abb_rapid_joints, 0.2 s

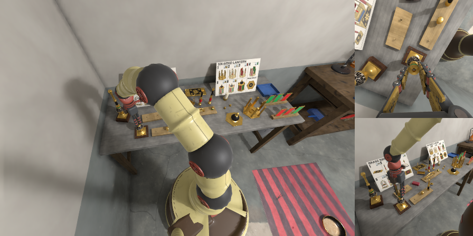R joints -13 19 33 81 0 48 -85, 631 137 161, 1 0 -100, -99 -14 -1, 32. Torso joints 255. Camera 42 157 916, 50 -30 -81, -50 -86 0
MoveAbsJ [-12.9,18.6,32.5,80.5,-0.2,47.6,-85.1], vmax, fine, tool0;
g_MoveTo 31.5;
Set_torso [254.5];

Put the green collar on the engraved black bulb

MoveAbsJ [-12.9,19.0,32.7,80.4,-0.2,47.2,-85.1], vmax, fine, tool0;
g_MoveTo 21.9;
